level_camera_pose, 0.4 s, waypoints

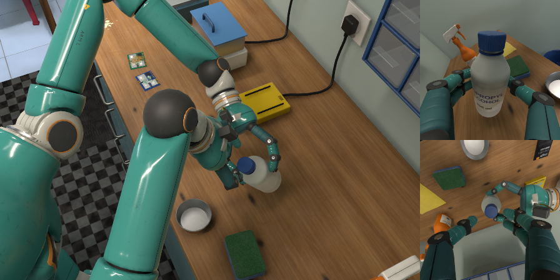R 43 646 408, 41 88 25, -18 -19 96, 45, tips 0 -31 145, 12 31 147, -12 31 147. L 96 748 446, 37 37 -85, -86 49 -16, 51, tips 0 34 145, 12 -34 147, -12 -34 147. Camera 891, 0 82 57, 100 0 0
R511662352541588525482481596045t500500500i500500500m500500500 L524687361537537415414549484051t500500500i500500500m500500500

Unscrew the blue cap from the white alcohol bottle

R515670355542587526481480596035t500504499i500496499m500496499 L524687361537537415414549484036t500458481i500535487m500536487
